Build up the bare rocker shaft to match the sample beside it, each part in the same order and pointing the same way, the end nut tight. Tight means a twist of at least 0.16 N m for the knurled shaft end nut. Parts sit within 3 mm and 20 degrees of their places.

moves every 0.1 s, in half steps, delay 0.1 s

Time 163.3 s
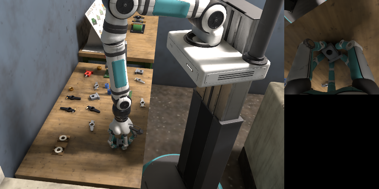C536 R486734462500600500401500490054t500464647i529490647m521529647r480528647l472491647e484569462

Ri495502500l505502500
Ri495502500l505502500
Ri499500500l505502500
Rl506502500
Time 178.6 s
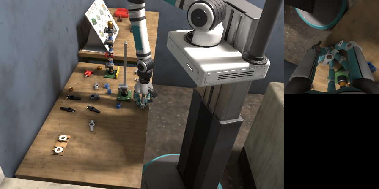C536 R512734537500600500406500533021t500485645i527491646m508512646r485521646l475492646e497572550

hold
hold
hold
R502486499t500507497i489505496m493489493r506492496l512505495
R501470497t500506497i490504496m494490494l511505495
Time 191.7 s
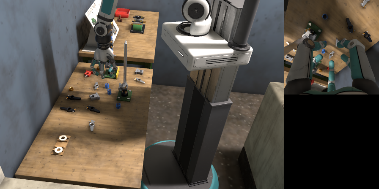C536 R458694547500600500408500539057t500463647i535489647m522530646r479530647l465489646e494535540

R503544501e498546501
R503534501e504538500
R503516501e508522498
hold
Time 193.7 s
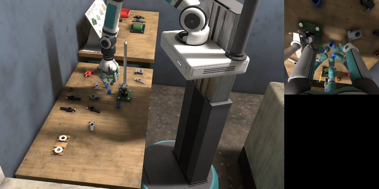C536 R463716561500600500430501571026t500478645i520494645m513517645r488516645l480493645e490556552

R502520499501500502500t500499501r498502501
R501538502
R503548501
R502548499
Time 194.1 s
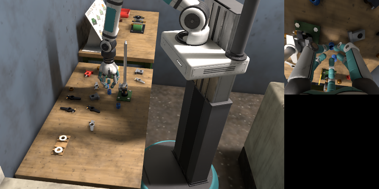C536 R463722561500600500430500571032t500475647i522493646m514519646r486520646l477492646e488560553

R504542498
R502534499
R504524498
R502514499
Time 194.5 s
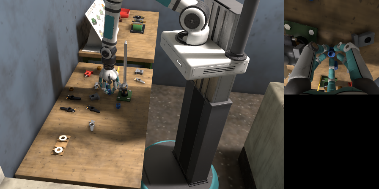C536 R463731561500600500430500572032t500476647i523493646m514519646r486520647l477492646e484568554

hold
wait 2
Rt500504500i497501500m499498500r502497500l502501500
Rt500505500i496501500m498497500r503496500l504501500
Rt500505500i495501500r503496500
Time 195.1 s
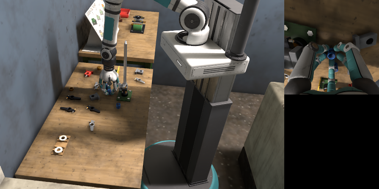C536 R463732561500600500430500571031t500476647i522493646m514519646r486519647l477493646e483570554

Rt500505500i495502500m497497500r503496500l504501500
Rt500505500i495502500m497497500r503496500l504501500
Rt500505500i495502500m497497500r503496500l504501500
Rt500500499i500500499m498496500r500500499l504501500
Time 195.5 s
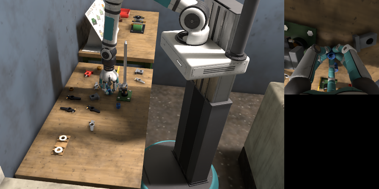C536 R463732561500600500430500571021t500482647i517495647m511516646r489515647l481494646e483570554

Rt500503498i497501498m499499499r502497498l501501499
Rt500506497i492502496m497495497r505492496l505502497
Rt500510496i488504494m494492494r508489494l509503494
Rt500510495i486504493m493490493r509487492l512504494
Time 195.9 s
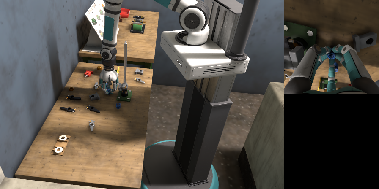C536 R463732561500600500430500571019t500483647i516495647m510514646r489515647l483494646e483570554

Rt500510495i487504493l511504494
hold
R503492501t500509496i488503494m494491495r508489493l510504495
R502480499i489503494m495492495l509503495
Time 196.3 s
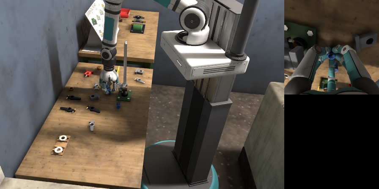C536 R463732561500600500430500571017t500484647i516495646m510514646r490514647l484494646e483570554

R501460497t500508496i489503495
R501438493i490503495r507490494l508503496
R502418477m495492496
R502402456
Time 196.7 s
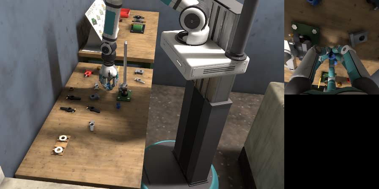C536 R463722560499600500430500572018t500484647i516495647m510514646r490515647l484494646e486562553

R507394443
R510394436
R513396433
R513396433499502498500
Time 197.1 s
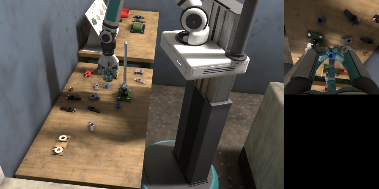C536 R464699547499600500430499571018t500484647i516495647m510514646r490515647l484494646e497543542

R516394438
R518392444
R523390452
R526386467
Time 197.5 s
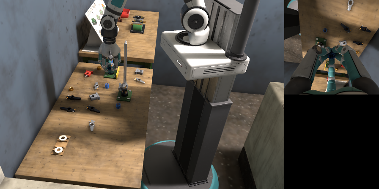C536 R467676534499600501431499572018t500484647i516495647m510514646r490515647l484494646e516527531

R531386486
R539386510499502498500
R543394536
R546410564
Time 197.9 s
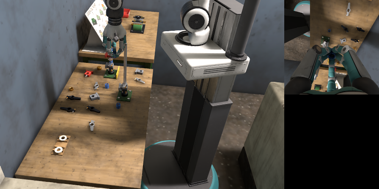C536 R475651532499600500431499572018t500484647i516495647m510514646r490515647l484494646e543516528

R544436583
R540464592
R529490584
R516510563
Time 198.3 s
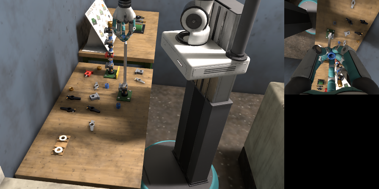C536 R484640549499600500431500573018t500484647i516495647m510514646r490515647l484494646e561515528

R507516539
R501510520t500507496i491504495r506490494l507504496
R500504509
hold
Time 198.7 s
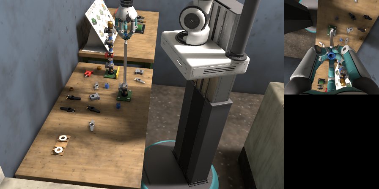C536 R486642557500600500431500573018t500484647i516495647m510514646r489514647l484494646e559515528

hold
hold
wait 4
R501508502t500507497i491503496m496492495r506491495l506504497
R501516502t500506497i492503496l505503497
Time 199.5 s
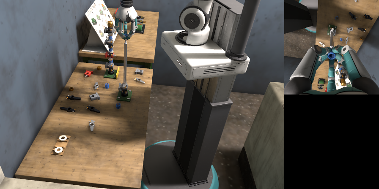C536 R486642557500600500431500573018t500484647i516495647m510514646r489514647l484495646e559515529

R500520500m497493496r505492495
R500520500t500506497i493503496
R503520501
R501524502m497494496r505493496
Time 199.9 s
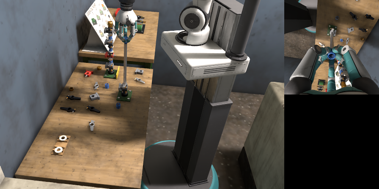C536 R486647557500600500431500573018t500484647i516495647m510514646r489515647l483495646e555515530

R501540502m497494497l504503498
R499556503499502498500
R497548504498502487500
R496532504494500476500
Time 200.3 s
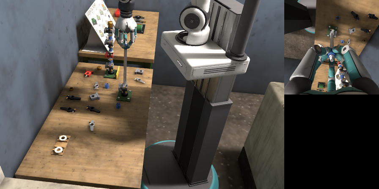C536 R485656557502600500432502573018t500484647i516495647m511514646r490515647l483495646e547516533

R495524503494500470500
R496524504494500467500
R496526504494500467500
R496526502493500468500t500506497i493503497m496496497r504493497l505502497
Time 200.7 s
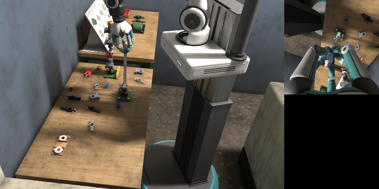C536 R485662557525597495434520573018t500483647i516495647m510513646r490514647l483494647e531520538

R497526504493500468500
R499526503493500468500i494503497m497497499r504494497
R499528503494500467500m498497499l507504496
R501530502495500469500t500508496l507504496
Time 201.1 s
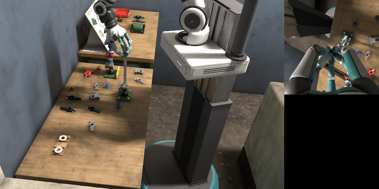C536 R484667557547588490441539571018t500481648i516494647m509514645r489513647l481493647e515529543

R503538501496500479500r504496498
R504550500
R504562500
R503572501
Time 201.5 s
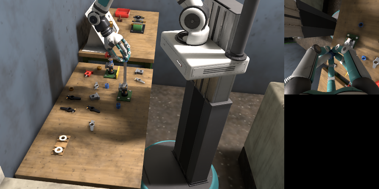C536 R484676557557582489447547570020t500481648i516494647m510515646r489513647l481494647e503539547

R504576503i494502498m498495498r504496498l509502496
R504578503
R505576502
R504574500
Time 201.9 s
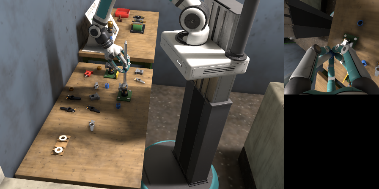C536 R484693557557581488447547570020t500481648i516494647m510515646r489513647l481494647e494550550

R504568500
R504558500t500509496r503496498l509500496
R504542500
R503526501t500507497i495502497m498496498r502497498l507500497
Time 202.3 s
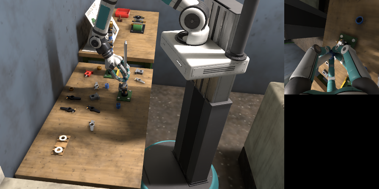C536 R484707557557581489447547570020t500481648i517494648m511515646r490514647l481494647e487561552

R503512501t500502499i498501499m499499499r501499499l502500499
R503502501t500499500i501500500m501500500r500501500l499500500
Rm501500500
R502500499t500499499i501500500m501501500r499501500l499500499
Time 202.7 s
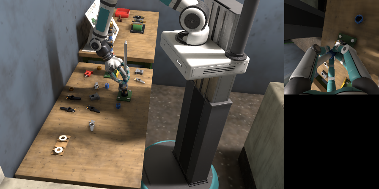C536 R484709557557582489447547570022t500480649i518493648m511516646r489514647l480494647e485564552

R502500499i501500500r499501500l499500500
Rt500497500i503499500m502503501r498503500l497499500
Rt500494500i506498500m505506501r496506500l494498500
Rt500492499i508498499m507510500r495507500l492497500
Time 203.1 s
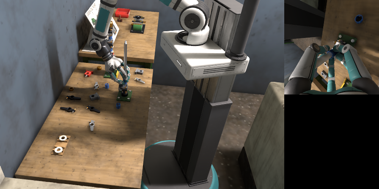C536 R484709557557581489447547570027t500477648i520493648m513518646r488516647l478493647e485564552

Rt500495499m505507500l495498500
Rt500498499l498499500
R500498500i501500500m500500501l501500500
R496490500t500501500m499498500
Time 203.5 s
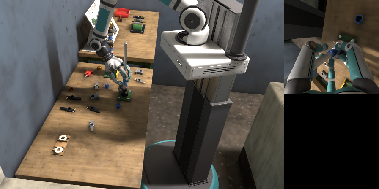C536 R484709557557581489447547570042t500471647i527491647m518525646r484522647l473491647e485564552

R487480502m498497500
R480466505
R473456509501500502500t500499500i501500500m500500499r499501500l499500500
R461440515504504507500t500495500i505498500m503504500r497504500l495498500
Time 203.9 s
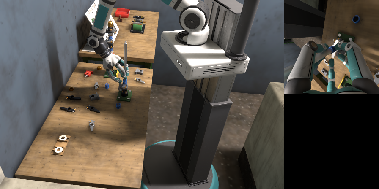C536 R481704558557582489447547570040t500472647i526491647m516523647r483522647l474491647e486562552

R453428526507508514500t500491499i508497499m505507500r495507499l492497499
R455428552513514525500t500493500i507498500l493498500
R468442579517520534500t500496500
R503480599519524537500r499502500
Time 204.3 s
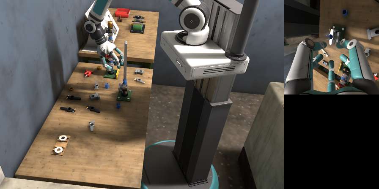C536 R470690567543590491447534578055t500464647i533489646m521529646r479528646l467489647e494550552

R541520603517526538500
R566548590515526539500
R580562574513526538500
R588568558510526533500
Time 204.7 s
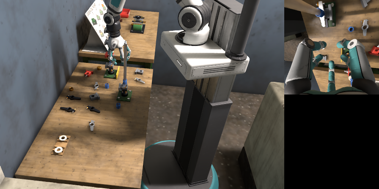C536 R478696588515599496457510590057t500463647i534489647m521530647r479529646l466489647e506543562

R592570548507526523500
R587568539506524512500
R580564529504520503500
R561550514500516500500
